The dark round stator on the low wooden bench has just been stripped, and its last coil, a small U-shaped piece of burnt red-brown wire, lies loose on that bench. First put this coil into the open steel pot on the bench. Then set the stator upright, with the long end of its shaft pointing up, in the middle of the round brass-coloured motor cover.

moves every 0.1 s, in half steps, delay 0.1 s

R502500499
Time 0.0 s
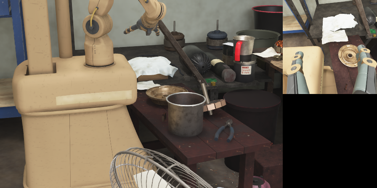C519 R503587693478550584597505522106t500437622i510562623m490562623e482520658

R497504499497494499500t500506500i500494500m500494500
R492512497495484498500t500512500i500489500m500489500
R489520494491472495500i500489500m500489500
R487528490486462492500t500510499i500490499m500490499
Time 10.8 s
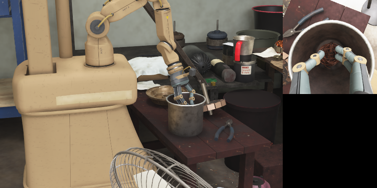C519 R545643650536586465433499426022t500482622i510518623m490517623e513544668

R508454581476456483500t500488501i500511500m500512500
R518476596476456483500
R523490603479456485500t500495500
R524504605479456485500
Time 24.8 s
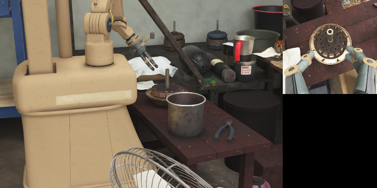C519 R514630732562579503505500400065t500460623i510539623m490539623e474537709

hold
hold
hold
hold
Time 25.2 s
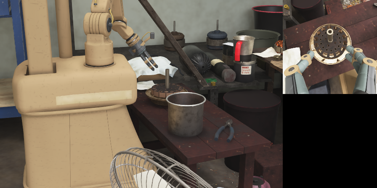C519 R514630732561579503505500400065t500460623i510539623m490539623e474537709

done
